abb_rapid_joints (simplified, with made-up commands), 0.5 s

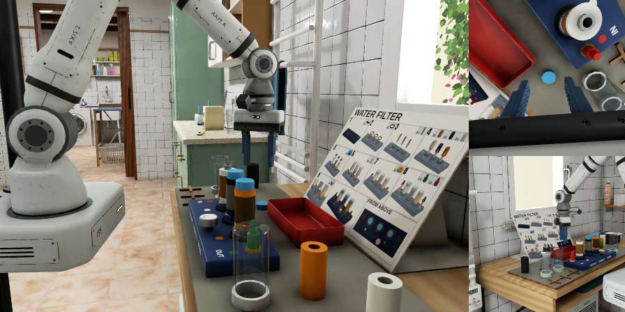R joints -10 19 114 0 47 -56, 517 83 145, 0 1 -100, -91 41 0, 49. Torso joints 455. Base. Camera 422 -761 309, 4 98 -18, 100 -4 0
MoveAbsJ [-10.1,19.0,113.7,0.4,47.2,-55.8], v10, fine, tool0;
g_MoveTo 48.6;
Set_torso [455.0];
Set_base [0.0,0.0,0.0];

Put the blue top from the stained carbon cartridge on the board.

MoveAbsJ [1.6,9.2,119.5,-0.2,51.6,-56.8], v300, fine, tool0;
